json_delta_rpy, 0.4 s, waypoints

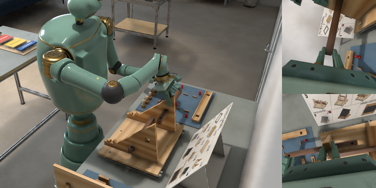R 536 -59 210, 34 -4 -94, -11 -99 0, 15. L 532 136 157, 80 -60 1, 1 -1 -100, 24. Base. Camera 753 -1193 1037, -25 79 -56, 95 32 2

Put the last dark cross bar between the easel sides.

{"right": {"position": {"x": 0.3, "y": -0.2, "z": -4.5}, "rotation": {"roll": 0.1, "pitch": -0.3, "yaw": 0.0}, "grip": 0.00}, "left": {"position": {"x": -1.1, "y": -10.8, "z": -0.2}, "rotation": {"roll": 0.3, "pitch": 0.2, "yaw": 0.3}, "grip": 0.00}, "base": {"forward": 0.0, "left": 0.2, "turn_left": 0.0}}
